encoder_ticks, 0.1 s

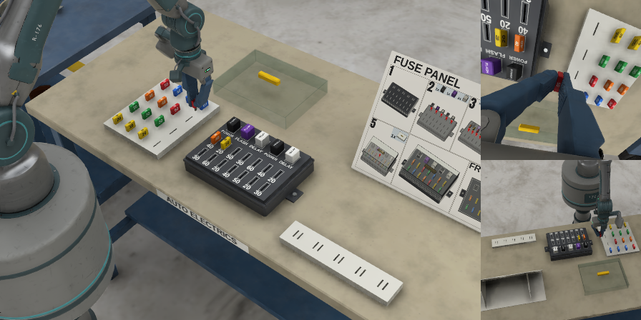R joints 15 37 113 2 30 -6, 512 -125 116, 0 1 -100, 18 98 1, 8. Torso joints 305. Base. Camera -552 -984 1221, 59 41 -70, 50 -86 -8
2218,2469,3336,2065,2389,1981,8,305,0,0,2048

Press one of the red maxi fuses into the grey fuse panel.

2291,2464,3344,2077,2389,1899,0,305,0,0,2048
